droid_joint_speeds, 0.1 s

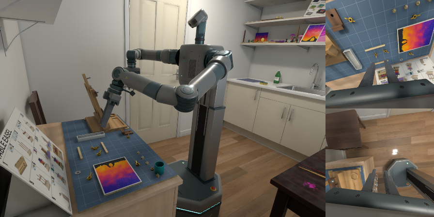R joints 90 78 -91 138 90 -90 -16, 392 -379 1016, 0 0 -100, -97 26 0, 30. L joints 66 23 -64 89 48 -92 47, 750 119 958, 39 1 -92, 12 99 6, 34. Torso joints 763. Base. Camera 950 983 1324, -51 -80 -31, -85 52 5

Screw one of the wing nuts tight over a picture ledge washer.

[0.00, 0.00, 0.00, 0.00, 0.00, 0.00, 0.00, 0.77, 0.09, -0.36, 0.19, -1.27, 0.26, -0.11, 0.21, 0.73, 0.000, 0.000, 0.000, 0.00]
